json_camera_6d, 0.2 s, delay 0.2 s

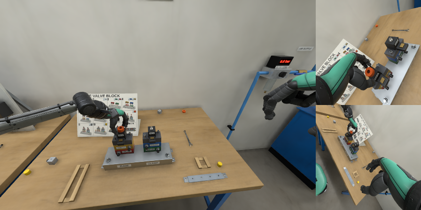R 297 35 246, 0 86 51, -60 -41 69, 54, tips 15 13 124, 24 81 125, 6 81 125, -10 40 66, -21 39 60. L -182 115 538, 1 86 52, -40 48 -78, 44, tips 15 -17 125, 24 -76 125, 6 -76 126, -10 -41 62, -21 -40 55. Base. Camera 600, 1 -85 -52
{"right": {"position": [0.297, 0.035, 0.246], "rotation": [-0.801, 0.309, -0.512, -0.598, -0.411, 0.688], "gripper": 0.054, "thumb": [0.015, 0.013, 0.124], "index": [0.024, 0.081, 0.125], "middle": [0.006, 0.081, 0.125], "ring": [-0.010, 0.040, 0.066], "little": [-0.021, 0.039, 0.060]}, "left": {"position": [-0.182, 0.115, 0.538], "rotation": [0.917, 0.200, -0.344, -0.398, 0.475, -0.785], "gripper": 0.044, "thumb": [0.015, -0.017, 0.125], "index": [0.024, -0.076, 0.125], "middle": [0.006, -0.076, 0.126], "ring": [-0.010, -0.041, 0.062], "little": [-0.021, -0.040, 0.055]}, "base": [0.000, 0.000, 0.000]}

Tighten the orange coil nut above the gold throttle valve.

{"right": {"position": [0.296, 0.035, 0.246], "rotation": [-0.801, 0.310, -0.512, -0.598, -0.411, 0.688], "gripper": 0.054, "thumb": [0.015, 0.013, 0.124], "index": [0.024, 0.081, 0.125], "middle": [0.006, 0.081, 0.125], "ring": [-0.010, 0.040, 0.065], "little": [-0.021, 0.039, 0.060]}, "left": {"position": [-0.182, 0.115, 0.538], "rotation": [0.902, -0.225, 0.369, 0.432, 0.475, -0.766], "gripper": 0.040, "thumb": [0.015, -0.021, 0.125], "index": [0.024, -0.074, 0.125], "middle": [0.006, -0.074, 0.126], "ring": [-0.010, -0.040, 0.065], "little": [-0.021, -0.039, 0.059]}, "base": [0.000, 0.000, 0.000]}
